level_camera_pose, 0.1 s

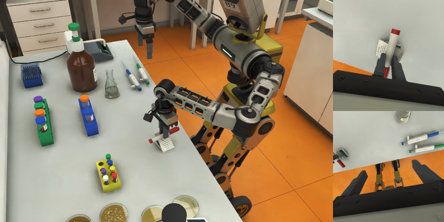R -80 596 1116, 0 100 0, -37 0 93, 110. L 5 807 829, 0 100 0, -56 0 83, 16. Camera 871, 1 64 77, 100 -2 0
R480649529500600500463500593110 L501702457500600500444500583016

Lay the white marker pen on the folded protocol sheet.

L500706460500600500445500583011
